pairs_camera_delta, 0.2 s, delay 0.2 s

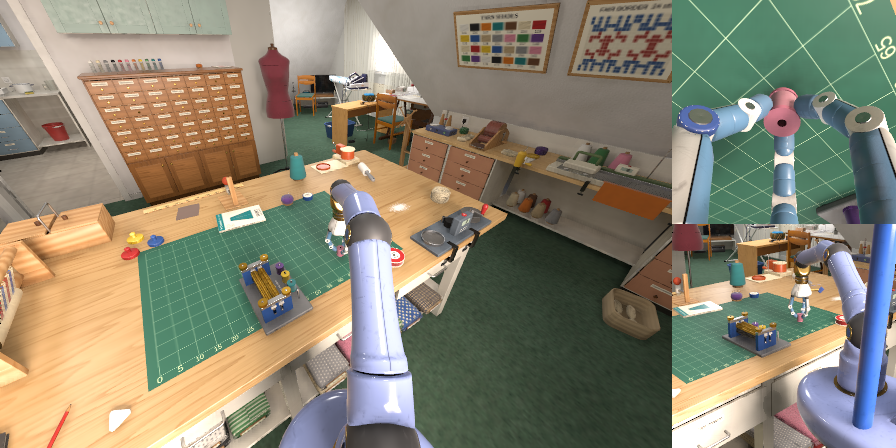R 18 93 953, 0 80 59, -57 49 -66, 22, tips 0 -19 147, 16 9 146, -17 10 147. Camera 689, 0 -80 -60

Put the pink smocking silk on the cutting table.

position x=+0 y=+7 z=+5 rotation rx=+0.0 ry=+0.1 rz=+0.0 grip=-15 thumb thumb_x=+0 thumb_y=+12 thumb_z=-5 index index_x=-12 index_y=-8 index_z=-6 middle middle_x=+14 middle_y=-10 middle_z=-8
